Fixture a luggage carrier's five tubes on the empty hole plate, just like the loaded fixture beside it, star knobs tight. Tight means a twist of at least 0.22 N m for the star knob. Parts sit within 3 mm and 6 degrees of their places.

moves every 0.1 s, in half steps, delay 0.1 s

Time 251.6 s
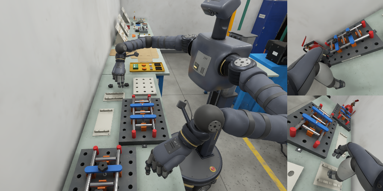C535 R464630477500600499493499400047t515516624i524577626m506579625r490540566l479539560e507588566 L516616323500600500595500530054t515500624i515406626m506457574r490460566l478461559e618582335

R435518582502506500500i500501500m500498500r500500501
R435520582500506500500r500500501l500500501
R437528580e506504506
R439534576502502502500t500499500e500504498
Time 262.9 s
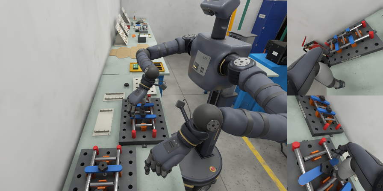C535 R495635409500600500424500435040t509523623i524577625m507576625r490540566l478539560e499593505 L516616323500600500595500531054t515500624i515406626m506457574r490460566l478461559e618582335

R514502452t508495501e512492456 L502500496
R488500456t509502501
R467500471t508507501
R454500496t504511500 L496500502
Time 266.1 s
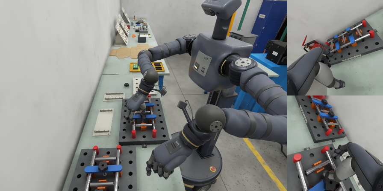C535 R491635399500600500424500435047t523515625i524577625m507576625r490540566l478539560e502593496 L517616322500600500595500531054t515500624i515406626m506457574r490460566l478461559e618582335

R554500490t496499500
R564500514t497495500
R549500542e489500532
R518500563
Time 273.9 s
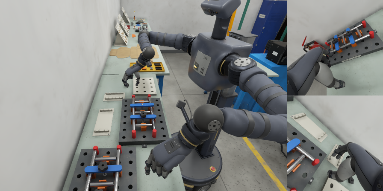C535 R481627471500600500402500480045t515517624i524577625m506577625r490540566l479539559e503576558 L516616323500600500595500531054t515500624i515406626m506457574r490460566l478461559e618582335

R468500607500486500500
R468500605500488500500
R468502603500488500500
R470520599500486500500
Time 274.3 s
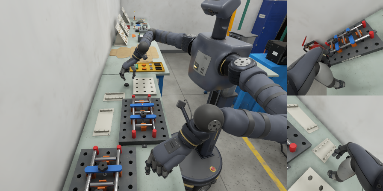C535 R474627494500600500405500470045t515517624i524577625m506577625r490540566l479539559e518577581 L516616323500600500595500531054t515500624i515406626m506457574r490460566l478461559e618582335

R473542591500488500500
R480566565502492500500
R487582538502496500500e516508513
R493576518500498500500
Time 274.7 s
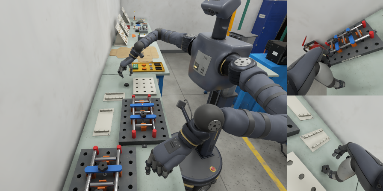C535 R469636513500600500408500462045t515517624i524577625m506577625r490540566l479539559e532580592 L516616323500600500595500531054t515500624i515406626m506457574r490460566l478461559e618582335

R498556506
R502532502
R502512500
hold
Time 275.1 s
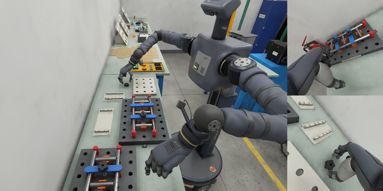C535 R468649515500600500408500461045t515517624i524577625m506577625r490540566l479539559e532581592 L516616323500600500595500531054t515500624i515406626m506457574r490460566l478461559e618582335

hold
R500514500
R502528500t500501500i500499500
R502528500t500506500i500497500m500498500r500500499
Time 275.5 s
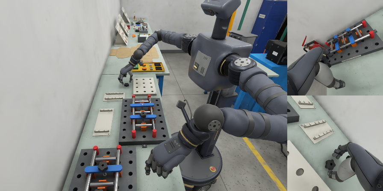C535 R468650516500600500408500461045t515517624i524577625m506577625r490540566l479539559e531582592 L516616323500600500595500531054t515500624i515406626m506457574r490460566l478461559e618582335

R500520500t500501500i500499500m501500500r499500500
Rt500504500i500498500m500498500r500500499
R500502500t500498500i500500499m500499500r500500501
Ri500500499
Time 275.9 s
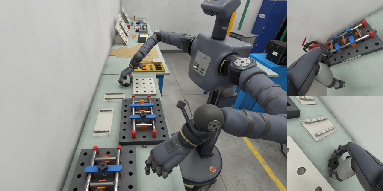C535 R468655516500600500408500461041t515520624i524575625m506576625r490540566l479539559e531583592 L516616323500600500595500531054t515500624i515406626m506457574r490460566l478461559e618582335

Rt500504500i500495500m500495500
Rt500504500i500497501
Rt500504500i500497500m500495500
Rt500504500i500495500m500495500
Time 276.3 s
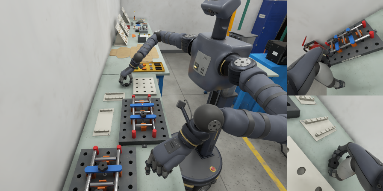C535 R468655516500600500408500461034t515523624i524571625m506570625r490540567l479539559e531583592 L516616323500600500595500531054t515500624i515406626m506457574r490460566l478461559e618582335

Rm500495500
Rt500499500m500501500
Rt500502500i499500500m500499500r500500499
Rt500509498i499498499m500496498r500500498l500500499
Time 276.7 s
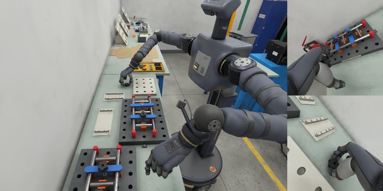C535 R468655516500600500408500461031t515523624i524568625m506569625r490540567l479539559e531583592 L516616323500600500595500531054t515500624i515406626m506457574r490460566l478461559e618582335

Rt501514497i499496499m500493498r500500497l501500497
Rt501510498i500496499m500495498r500500497
R500486500t500510498i500495499m500494498r500500497l501501497
R500460498r500500497
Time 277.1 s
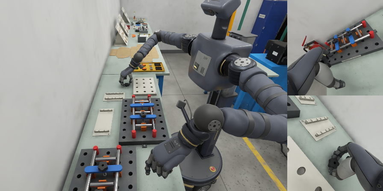C535 R468654516500600500408500461029t516525624i523568625m506568625r490540563l479539557e531583592 L516616323500600500595500531054t515500624i515406626m506457574r490460566l478461559e618582335

R502430494500498500500r500500497l500500498
R504408490500494500500t500511498r500500497l500500498
R511402474500488500500l500500498
R518408453500478500500t501512497i499495499r500501497l500501498
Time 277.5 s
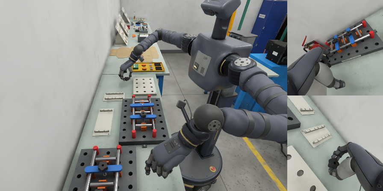C535 R469638514499600500409499458028t515525624i524568625m506568625r490540560l479540554e532580593 L516616323500600500595500531054t515500624i515406626m506457574r490460566l478461559e618582335

R524432433502468498500t501513497i499494499m500493498l500501498e471480479 Le500502500
R529464419502464498500t501514497e459482470
R533488411500462500500r500501499l500501499
R535498407498462500500l500501499
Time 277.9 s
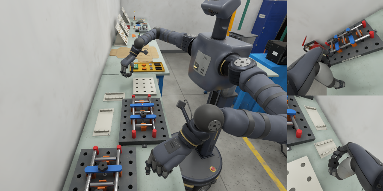C535 R475626498500600501422500438028t515526624i524568625m506568625r490541557l478541552e527576589 L516616323500600500595500531054t515500624i515406626m506457574r490460566l478461559e618582335

R535500407498462500500
R535500407500462500500m499492497r499501499
R535500407500462500500
R535500407500462500500e452494436 Le500498500
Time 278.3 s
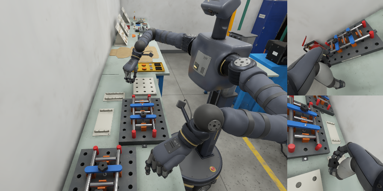C535 R482626478500600501443500418028t515526624i524568625m506568625r490542556l478542551e516576578 L516616323500600500595500531054t515500624i515406626m506457574r490460566l478461559e618582335

R533500409498462500500e454490432
R533500409498462500500
R535498409500462500500
R535498409500462500500
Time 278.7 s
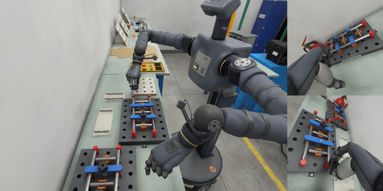C535 R490626458500600500469500405028t516526624i523568625m506568625r490542556l478542551e505575563 L516616323500600500595500531054t515500624i515406626m506457574r490460566l478461559e618582335

R533502409498464500500
R533510413498466500500
R529520431500474500500e481510429
R518532455500486500500e490512454
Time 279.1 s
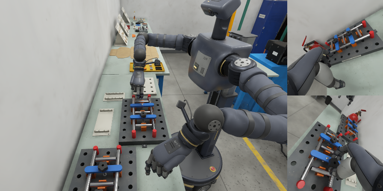C535 R497628439500600500495500400028t516526624i523568625m506568625r490542556l478542551e498577544 L516616323500600500595500531054t515500624i515406626m506457574r490460566l478461559e618582335

R509530476
R504516492
R500502500498500500500
Rt500513496m500493498r500501499
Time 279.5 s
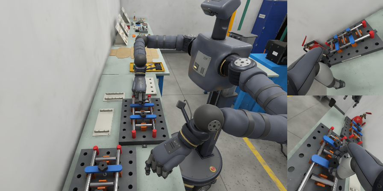C535 R499632434500600501499501400028t516526624i523568625m506568625r490542556l478542551e496579537 L516616323500600500595500531054t515500624i515406626m506457574r490460566l478461559e618582335

R500498500
hold
R502500500498500500500
R502504502
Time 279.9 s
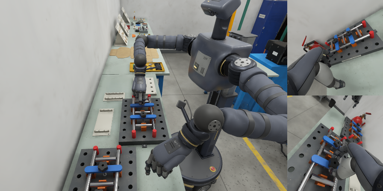C535 R499632434500600500499500400028t515526624i523568625m506568625r490543556l478542551e496579538 L516616323500600500595500531054t515500624i515406626m506457574r490460566l478461559e618582335

R500506502
R500508502
R500510500
R500510500
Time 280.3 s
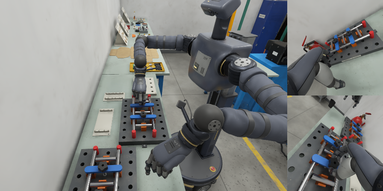C535 R499634434500600499499499400028t515526624i523568625m506568625r490543556l478542551e497580538 L516616323500600500595500531054t515500624i515406626m506457574r490460566l478461559e618582335

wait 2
L500500500
hold
R500502500500518500500e502514504
R500502500502550500500e502540500
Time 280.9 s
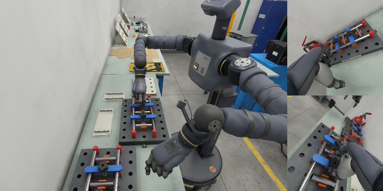C535 R499635434500600499499499400028t515526624i523568625m506568625r490543556l478542551e497581538 L516616323500600500595500531054t515500624i515406626m506457574r490460566l478461559e618582335

R500502502502574500500e504564490 Le498502500
R500502502500590500500
R500502502500600500500
R500502502500602500500
